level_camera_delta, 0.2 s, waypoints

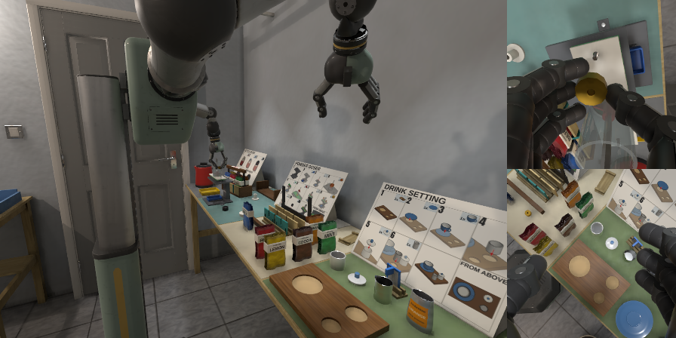R 215 -25 587, 21 77 60, 94 0 -33, 79, tips 0 -49 145, 23 47 146, 0 47 147, -23 48 147. L -205 255 1443, 14 99 1, -99 14 -9, 22, tips 0 21 145, 23 -11 145, 0 -20 147, -23 -11 145. Base. Camera 1296, 0 19 98, 100 1 0

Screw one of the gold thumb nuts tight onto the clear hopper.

R500500500500500500501t500500500r500500500 L499500500500500500485t500494498i500499500m500511496r500500500 B500500500
